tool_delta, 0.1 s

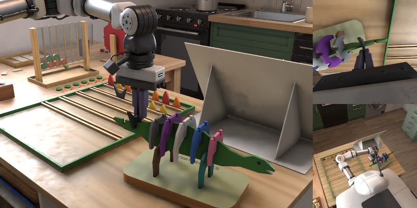R -38 341 797, 0 100 0, -85 0 53, 5. Base. Camera 487, 0 37 93, 100 0 0

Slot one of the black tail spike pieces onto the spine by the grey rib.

R499501505500500500495 B500500500
